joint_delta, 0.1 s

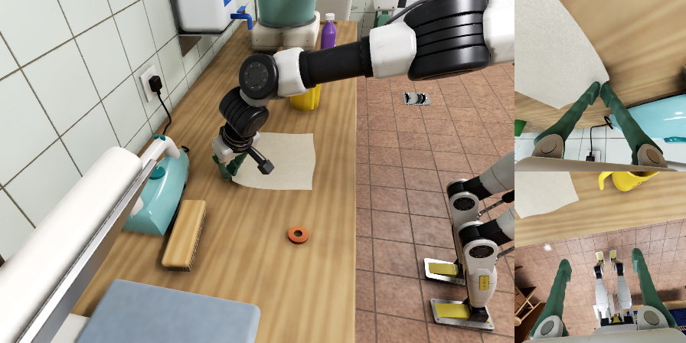R joints 153 -3 -115 94 -61 32 -172, 512 17 220, 0 0 -100, 0 -100 0, 124. L joints 114 15 -123 28 -39 33 84, 850 288 17, 33 -28 -90, 65 76 0, 2. Torso joints 440. Camera 600 881 567, 21 -72 -66, -97 -22 -7

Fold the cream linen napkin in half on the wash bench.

R500499500500500500500500 L515521525551483463502503
